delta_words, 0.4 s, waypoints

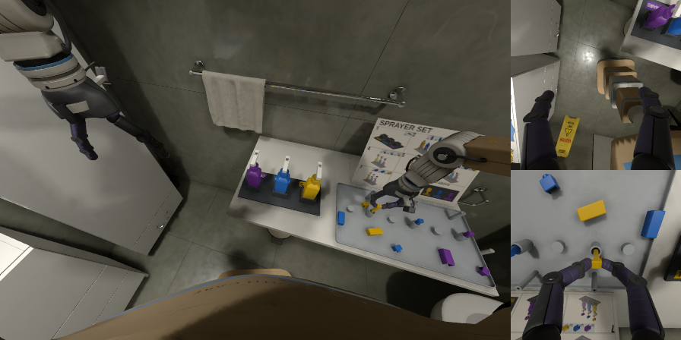R 474 596 286, -1 100 1, -96 -1 29, 11, tips 0 -13 146, 0 15 147. L -268 261 243, 0 100 0, 100 0 3, 126, tips 0 75 146, 0 -74 147. Base. Camera 687, 0 79 61, 100 0 0

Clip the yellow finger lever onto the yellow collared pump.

R up 28 tipaway 0 close 11t500509496i500486494 L right 0 tipaway 0 B500500500
